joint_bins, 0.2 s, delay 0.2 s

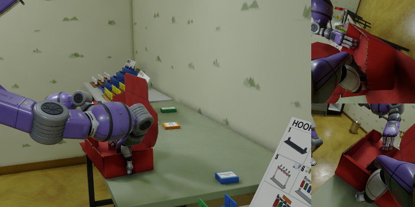R joints 93 24 -67 52 -81 79 98, 582 -114 819, 1 -5 -100, -19 98 -5, 37, tips 15 21 124, 21 73 125, 3 72 125, -13 73 122. L joints 56 32 -26 96 60 -63 -72, 582 138 837, 55 4 -84, -7 100 0, 0, tips 15 -36 124, 21 -50 125, 4 -51 123, -13 -49 122. Torso joints 407. Base. Camera 344 -1295 1305, 28 94 -21, 96 -29 -3

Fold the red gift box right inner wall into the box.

128 127 128 126 128 128 127 89 128 131 128 129 129 128 128 128 128 128 124 128 128 128 128 128 128 128 128 0 128 128 128 128 128 128 128 128 128 128 128 128 128 128 128 128
